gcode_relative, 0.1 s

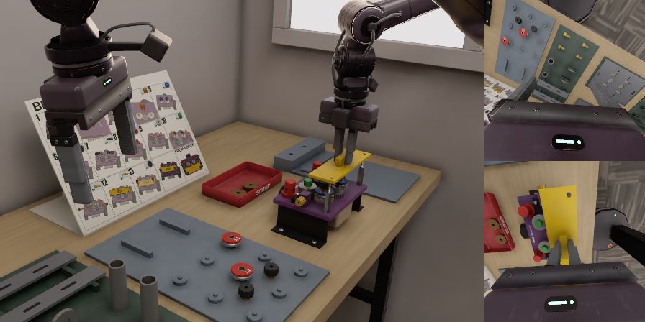R 454 -294 154, 0 0 -100, -100 1 0, 13. L 523 285 304, -4 -14 -99, -36 93 -11, 110. Base. Camera 85 652 541, 51 -77 -38, -82 -57 3

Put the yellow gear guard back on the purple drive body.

T1 G91 G1 X0.3 Y0.1 Z-2.1 A0.0 B0.0 C0.0 S0.0
